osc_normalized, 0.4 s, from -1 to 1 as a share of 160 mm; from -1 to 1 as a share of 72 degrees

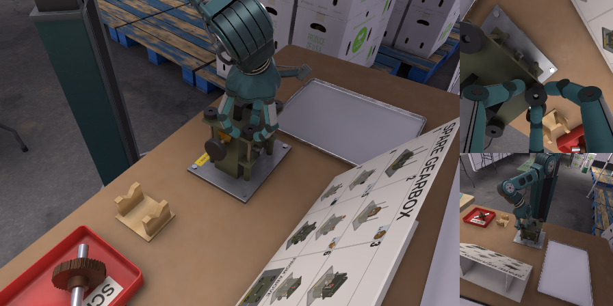R 256 -432 162, 0 0 -100, -52 -85 0, 34, tips 0 -27 151, 18 11 150, -24 14 152. Base. Camera 120 -893 571, 14 69 -70, 98 -19 1

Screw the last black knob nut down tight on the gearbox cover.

[-0.003, 0.000, -0.004, -0.002, -0.001, 0.011, 0.45, 0.000, -0.032, 0.006, 0.048, 0.030, 0.009, -0.041, 0.022, 0.008, 0.000, 0.000, 0.000]
